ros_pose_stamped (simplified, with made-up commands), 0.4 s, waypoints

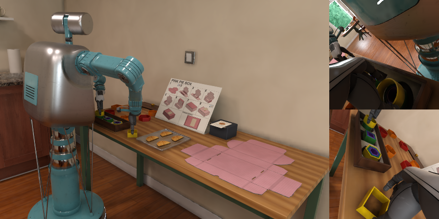R 274 -303 39, 0 0 -100, 64 77 0, 46, tips 15 5 125, 15 89 126, 6 43 74. L 283 56 58, 0 0 -100, 42 91 0, 34, tips 15 -13 124, 15 -81 126, 6 -44 63. Base. Camera -602 -1400 562, 69 67 -28, 71 -71 4
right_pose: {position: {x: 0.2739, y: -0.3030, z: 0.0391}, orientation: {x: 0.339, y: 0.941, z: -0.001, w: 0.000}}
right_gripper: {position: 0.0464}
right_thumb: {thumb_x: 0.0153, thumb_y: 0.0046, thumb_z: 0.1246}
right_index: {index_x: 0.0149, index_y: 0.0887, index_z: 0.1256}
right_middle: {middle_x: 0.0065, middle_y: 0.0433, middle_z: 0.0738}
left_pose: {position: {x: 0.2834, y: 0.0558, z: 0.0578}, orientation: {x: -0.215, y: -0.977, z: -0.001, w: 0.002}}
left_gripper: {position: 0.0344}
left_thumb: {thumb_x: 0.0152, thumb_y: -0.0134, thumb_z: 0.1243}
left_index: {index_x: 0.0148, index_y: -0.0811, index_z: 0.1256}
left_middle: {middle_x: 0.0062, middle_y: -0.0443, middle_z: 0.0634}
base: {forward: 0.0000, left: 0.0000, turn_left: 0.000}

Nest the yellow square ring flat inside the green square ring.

right_pose: {position: {x: 0.2740, y: -0.3027, z: 0.0291}, orientation: {x: 0.339, y: 0.941, z: 0.000, w: 0.000}}
right_thumb: {thumb_x: 0.0152, thumb_y: 0.0047, thumb_z: 0.1246}
right_index: {index_x: 0.0149, index_y: 0.0890, index_z: 0.1256}
right_middle: {middle_x: 0.0058, middle_y: 0.0433, middle_z: 0.0735}
left_pose: {position: {x: 0.2829, y: 0.0566, z: 0.0475}, orientation: {x: -0.215, y: -0.977, z: -0.001, w: 0.002}}
left_gripper: {position: 0.0189}
left_thumb: {thumb_x: 0.0153, thumb_y: -0.0267, thumb_z: 0.1233}
left_index: {index_x: 0.0160, index_y: -0.0672, index_z: 0.1243}
left_middle: {middle_x: 0.0062, middle_y: -0.0444, middle_z: 0.0634}
base: {forward: 0.0000, left: -0.0001, turn_left: 0.000}
